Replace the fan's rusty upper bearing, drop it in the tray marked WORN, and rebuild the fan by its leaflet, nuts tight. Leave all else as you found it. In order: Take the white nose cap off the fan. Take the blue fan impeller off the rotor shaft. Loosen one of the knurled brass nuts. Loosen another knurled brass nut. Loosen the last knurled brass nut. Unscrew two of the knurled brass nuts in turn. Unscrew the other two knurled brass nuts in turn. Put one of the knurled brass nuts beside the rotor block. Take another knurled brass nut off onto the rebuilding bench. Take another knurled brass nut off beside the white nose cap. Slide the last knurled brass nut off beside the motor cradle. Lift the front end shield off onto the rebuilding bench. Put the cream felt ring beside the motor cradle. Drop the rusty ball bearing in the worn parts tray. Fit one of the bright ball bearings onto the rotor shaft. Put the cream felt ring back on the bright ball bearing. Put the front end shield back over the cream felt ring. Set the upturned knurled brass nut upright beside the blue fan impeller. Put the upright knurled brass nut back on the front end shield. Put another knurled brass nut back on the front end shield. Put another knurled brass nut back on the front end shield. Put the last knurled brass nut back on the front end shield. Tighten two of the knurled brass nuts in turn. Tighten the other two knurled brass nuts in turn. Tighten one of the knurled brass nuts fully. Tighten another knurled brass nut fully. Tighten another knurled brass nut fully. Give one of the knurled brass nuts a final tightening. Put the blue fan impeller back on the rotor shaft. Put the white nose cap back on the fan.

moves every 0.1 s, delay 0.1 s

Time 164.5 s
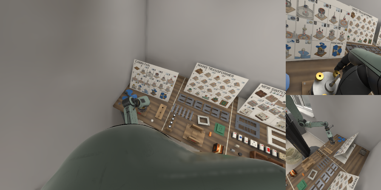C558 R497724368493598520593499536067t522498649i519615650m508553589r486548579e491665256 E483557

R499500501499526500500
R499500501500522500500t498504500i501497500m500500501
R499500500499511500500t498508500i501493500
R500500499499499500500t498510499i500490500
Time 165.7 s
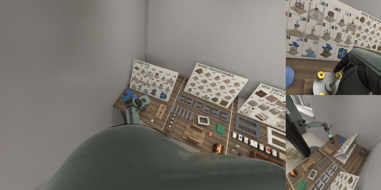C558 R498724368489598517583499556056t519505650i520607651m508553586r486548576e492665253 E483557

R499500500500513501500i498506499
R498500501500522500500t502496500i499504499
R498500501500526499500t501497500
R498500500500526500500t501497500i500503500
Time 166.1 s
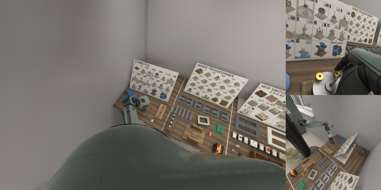C558 R497724368493598520593500536066t522499650i518615650m508552588r486548579e491665256 E483557

R498500500499526500500
R499500500499522500500t496500499i501496500m500500501r500500501
Rt496505499i501491500
R501500500499499500500t497508499i501489500m500500501
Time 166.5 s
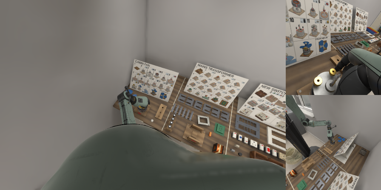C558 R497725368500598521600500503067t521497649i519614650m508552589r486548579e488662267 E483557

R501499500500487500500t499510500i501495500
R501499500500478500500t500501501
R501499500500474500500t499504501i502492501m500500498r500500498
R501499500501473500500t496511501i503485502m500500496r500500496
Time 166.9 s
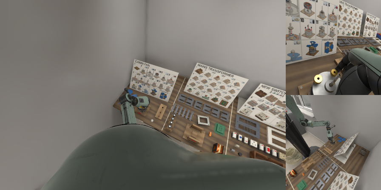C558 R497724368495598520597500525063t522501649i518612649m508552589r486548579e489664263 E483557

R501500500501473500500t496515501i503482502
R500500500501478500500t498509500i502490501m500500499r500500499
R499500500501488500500t502500500i500500499m500500502r500500502
R500501499500501500500t504495500i498505499m500500503r500500503
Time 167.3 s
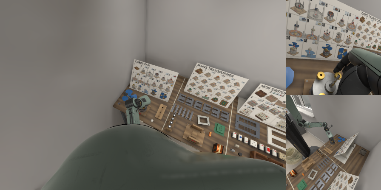C558 R497724368489598517583499556056t519505649i520607650m508552586r486548576e492665253 E483557

R499501500500514500500t503494500i498505499
R498500500500522500500t502495500i499504500
R498500500500525500500i499502500
R499500500500526500500t500496500i499504500
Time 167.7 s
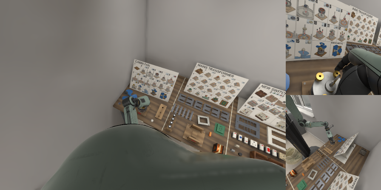C558 R497724368493598520593500536066t522498649i518614649m508552588r486548579e491665256 E483557

R499500500499526500500i499504500
R499500500499522500500t497502500i502498501m500500501r500500501
R499500501t497507499i502497501
R500500500499498500500t498510500i502498501
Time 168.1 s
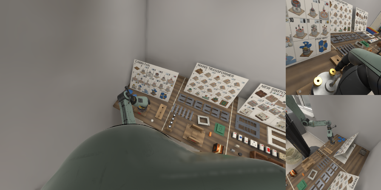C558 R497725368500598521600500503068t521497649i518616650m508552589r486548579e488662267 E483557

R501499499500486500500t499509499
R502499499500478500500t500500501i501495500
R502500499500475500500t499504501i500489501m500500497r500500498
R502500499500474500500t498511501i501484501m500500496r500500496
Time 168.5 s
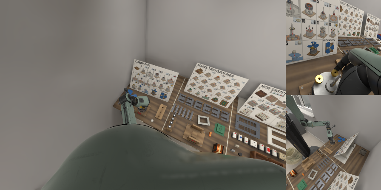C558 R497724369495598520597500525063t522502649i519614650m508552589r486548580e489664263 E483557

R502500499501474501500t498516500i501484501
R501500499501478500500t499509501i501492501m500500499r500500499
R500499500501488500500t501500500i500501500m500500502r500500502
R500500500500501500500t502495500i499505500m500500503r500500503
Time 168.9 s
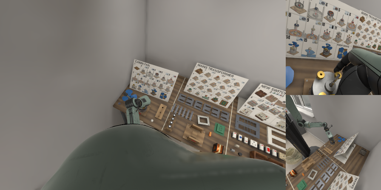C558 R497724368489598517583500556056t520505650i520609650m508553586r486548576e492665253 E483557

R499500501500514500500t502494500
R498500501500522500500i500504500m500500501
R498500500500525500500t501497500
R498500500500526500500i500502500
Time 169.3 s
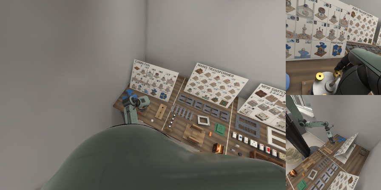C558 R497724368493598519593500536066t522499650i519615650m508552588r486548579e491665257 E483557

R499500501500526500500
R499500501499522500500t499500500
R499500500499511500500t498499500m500500501
R500499500i501500500r500500501
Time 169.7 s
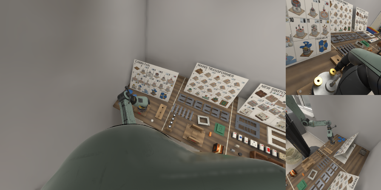C558 R497725368499598521600500502068t522498650i519617650m508552588r486548579e488662267 E483557

Rt498498499
hold
Rt499500499i500499500
R501501501t499504500i500495500
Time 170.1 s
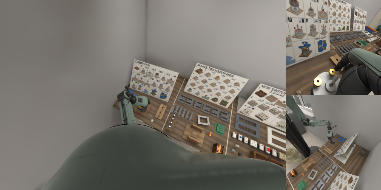C558 R497724368499598521600500502069t520496649i520616650m508552589r486548580e487662269 E483557

R502501501500495500500t500507500i500492500
R502500500500485500500t500510500i500490500
R502499499500478500500t500502500i499500500
R501499499500475500500t499505501i501496501m500500499r500500498
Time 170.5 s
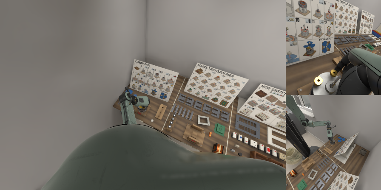C558 R498725368497598520599500517061t522501649i519610650m508552589r486548580e489663265 E483557

R501499499501474500500t495511501i502490502m500500496r500500496
R502500499501474500500t495517501i502485502
R502500499501478500500t497509501i501492501m500500499r500500499
R502500499501488500500t502500500i499502499m500500503r500500502
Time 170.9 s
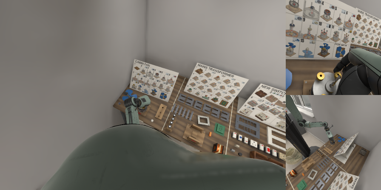C558 R498724368490598517585500552058t519503649i520607651m508553586r486548576e492665255 E483557

R500500499500501501500t505494500i499506499r500500503
R499500500500514500500t504493499i499506499
R498500501500522500500i499504500
R498500501500525500500t501497500i500503500
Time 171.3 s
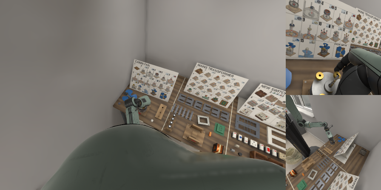C558 R498724368491598518589500545065t523498649i519612650m508553589r486548579e492665254 E483557

R498500501500526500500t501497500i500503500
R499500500500526500500t500497500
R499500500499522499500t496505500i501498500m500500501r500500501
R499500501499511500500t496509500i501494500
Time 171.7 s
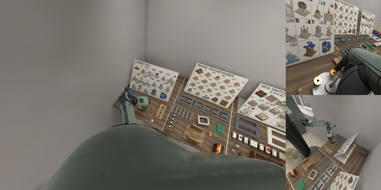C558 R498724368498598521600500509070t523495649i519616650m508553589r486548579e489663264 E483557

R500500500499499500500t497512500i501491500
R501500499499487500500t499504500i500491500
R501499499500478500500t499500500i499500500
R501499499501474500500t496505500i501496501m500500499r500500499
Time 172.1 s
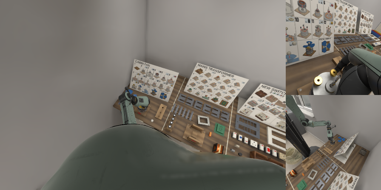C558 R498725368497598520599500516060t523502649i518610650m508553590r486548580e488663265 E483557

R501500499501473500500t494513500i502490501m500499496r500500496
R502500499500473500500t495519500i503483501
R502500500500478500500t498511501i501490501m500500499r500500499
R501500501501489501500t503499500i499500500m500501502r500500503
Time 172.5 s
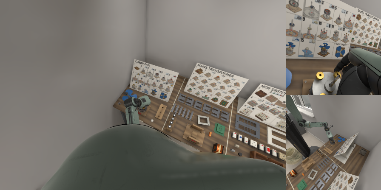C558 R498724368490598517585500552056t518506649i520608650m508552586r486548576e492665255 E483557

R500500500t506492500i498506500m500501503
Ri499506499
Rt503494500i500505500
Rt500495500i500504500
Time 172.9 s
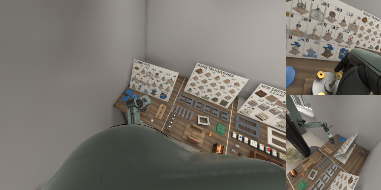C558 R498724368488598517582500557064t523500649i518613650m508553589r486548580e493665252 E483557

Rt498496500i501504500
hold
R500493500t498499500
R500484500t498501500i500499500
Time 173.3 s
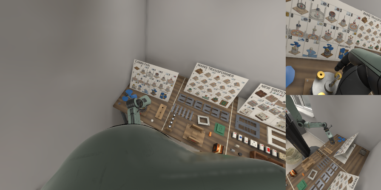C558 R498724368488598517582500557071t521495649i519617650m508553589r486548580e493665252 E483557

R500485498499500499500t498505500i500496500
R501493496t499506500i500494500
R501497495499501499500
R502499495498501499500t500505500i500495500
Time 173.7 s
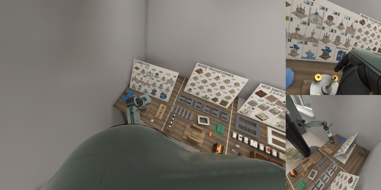C558 R498719367489598516582500557063t520500649i519612650m508553589r486548580e493665252 E483557

R502499495498501499500t500507500i500493500
R501499494498501499500t500509500
R501498494498501499500t500511500i500493500
R502498495498501499500t500511500i500492500
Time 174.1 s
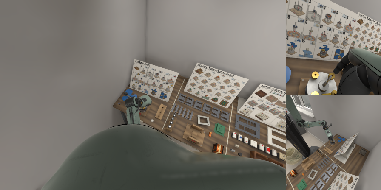C558 R499719364491599514583500555052t520508649i519605650m508553589r486548580e493665251 E483557

R502499495498500499500t500510500i500490500
R501499495498500498500t500509500i500489500
R501499494t500509500i500489500
R501499494499501499500t500498500i500499500
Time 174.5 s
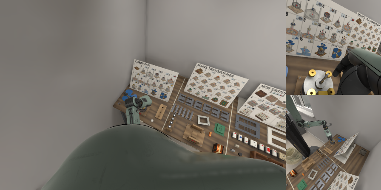C558 R500718362493599511584500555034t520520649i519593650m508553589r486548580e493665250 E483557

R502499495498501499500t500503499i500495499m500500499r500500499
R501499496498501499500t500499500i500498500m500500501r501500500
R501503497t500505500i500493500
R501508498t500507500i500492500m500500501r500500501
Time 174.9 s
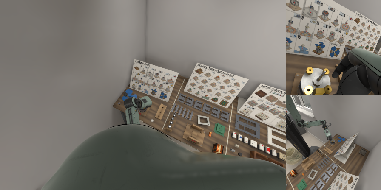C558 R500718360494599509585500553029t519522648i520588650m508552589r487548579e493666250 E483557

R501507499t500510500i500495500
Rt500504500i501495500
Rt500503500i500497500
Rr500500499
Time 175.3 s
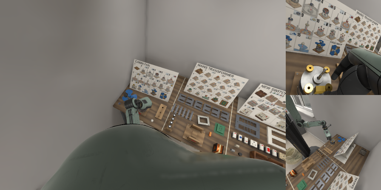C558 R501720359494599509585500553018t520530649i520582650m508552590r486548580e493666249 E483557

Rt500499500i499500500r500500499
R500506500t500499500
R500513500t501505499i501495499m500500499r500500499
R500512500t500502500i500498500m500500499r500500501
R500505500t500504500i501496500m500500501r500500501
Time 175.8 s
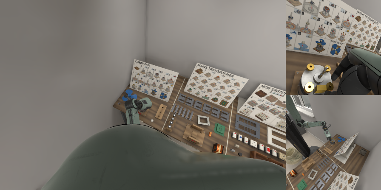C558 R501723359494599509585500553017t520531648i520580650m508552590r486548579e493666249 E483557

Rt499503501i500498501m500500501
R500500500i500496500
Rt500504500i500495500
Rt500506500i500494500
